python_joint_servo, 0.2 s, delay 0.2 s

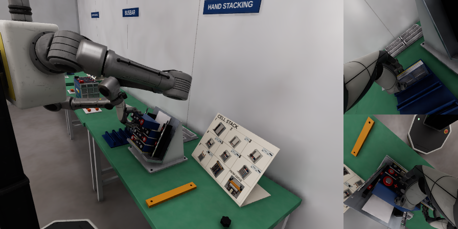R joints 61 47 -80 136 -143 102 115, 444 -183 253, 89 -26 -38, -37 9 -92, 33, tips 15 28 134, 24 77 135, 6 77 136, -11 77 131. L joints 22 20 -48 99 7 -68 41, 597 64 95, 0 0 -100, -95 30 0, 25, tips 15 -30 134, 25 -71 135, 7 -71 135, -11 -72 132. Torso joints 883. Base. Camera -228 -895 682, 74 56 -38, 62 -78 7
right.servo_j([1.058, 0.817, -1.397, 2.376, -2.488, 1.776, 2.003])
right.gripper.move(0.033)
right.move_thumb(0.015, 0.028, 0.134)
right.move_index(0.024, 0.077, 0.135)
right.move_middle(0.006, 0.077, 0.136)
right.move_ring(-0.011, 0.077, 0.131)
left.servo_j([0.392, 0.349, -0.832, 1.723, 0.119, -1.185, 0.710])
left.gripper.move(0.025)
left.move_thumb(0.015, -0.030, 0.134)
left.move_index(0.025, -0.071, 0.135)
left.move_middle(0.007, -0.071, 0.135)
left.move_ring(-0.011, -0.072, 0.132)
torso.move(0.883)
base.move(0.000, 0.000, 0.000)

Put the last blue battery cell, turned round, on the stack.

right.servo_j([1.056, 0.829, -1.391, 2.383, -2.477, 1.766, 2.000])
right.gripper.move(0.018)
right.move_thumb(0.014, 0.067, 0.118)
right.move_index(0.022, 0.051, 0.127)
right.move_middle(0.006, 0.062, 0.130)
right.move_ring(-0.011, 0.070, 0.130)
left.servo_j([0.391, 0.350, -0.831, 1.726, 0.118, -1.186, 0.710])
